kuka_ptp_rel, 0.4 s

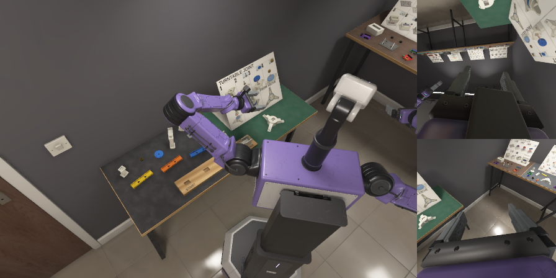R joints 151 115 76 144 45 102 -13, 401 -393 405, 87 -5 -50, 5 -98 20, 94. L joints 170 51 -6 132 76 -26 26, 486 178 264, 58 -75 -33, 82 52 25, 70. Torso joints 761. Base. Camera -487 266 1233, 58 10 -81, 17 -99 0

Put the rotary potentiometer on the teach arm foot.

R: PTP_REL {A1 -0.03, A2 0.03, A3 -0.04, A4 0.14, A5 -0.07, A6 -0.02, A7 0.10}
L: PTP_REL {A1 -0.54, A2 -16.58, A3 -9.45, A4 -1.81, A5 3.34, A6 -10.80, A7 -15.11}
L: GRIP(54.0)
